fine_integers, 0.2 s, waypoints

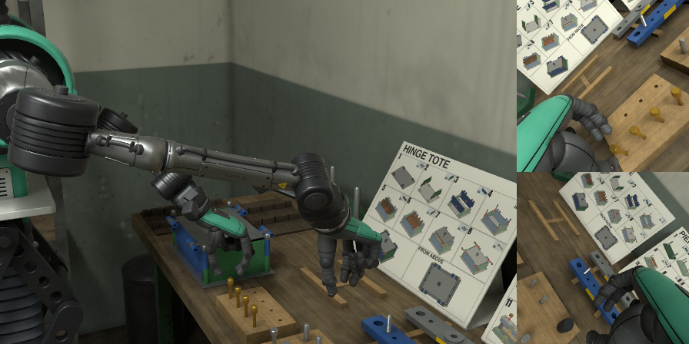R 436 -534 205, 1 0 -100, 91 42 1, 32, tips 15 23 125, 24 70 125, 7 70 125, -10 40 66, -21 38 59. L 379 -205 90, 0 0 -100, -99 17 0, 27, tips 15 -26 124, 24 -68 125, 6 -68 125, -10 -40 67, -22 -39 59. Base. Camera -39 -1276 664, 39 87 -31, 91 -41 0
43640,-53386,20454,16864,26433,36,3164,1474,2341,12450,2401,7016,12538,667,6996,12541,-972,3983,6598,-2132,3849,5938,37919,-20542,8972,-20206,24034,-44,2706,1485,-2585,12441,2390,-6788,12522,630,-6793,12548,-972,-4017,6653,-2165,-3901,5933,0,0,0

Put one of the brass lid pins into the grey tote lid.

43634,-53385,20441,16755,26507,11,3155,1466,2265,12446,2403,7010,12540,572,6966,12543,-982,4007,6585,-2085,3856,5861,38021,-20607,6852,-20153,24105,-27,1905,1485,-3085,12441,2390,-6288,12522,630,-6293,12548,-986,-4092,6514,-2147,-3902,5936,4,-32,1
